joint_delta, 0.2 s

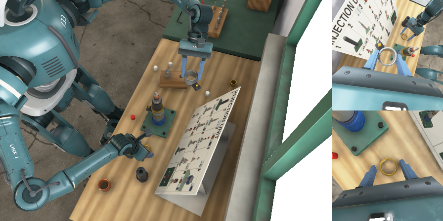R joints 60 43 -93 104 -118 49 0, 426 -91 17, 17 38 -91, 91 -41 0, 66. L joints 85 45 -77 86 -71 73 -43, 537 137 285, 8 -56 -82, -99 -13 0, 48. Torso joints 406. Base. Camera 682 -443 1032, -20 47 -86, 93 36 -2

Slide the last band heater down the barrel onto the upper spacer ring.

R500500500501500501501500 L498485509515526536442490 B500500500
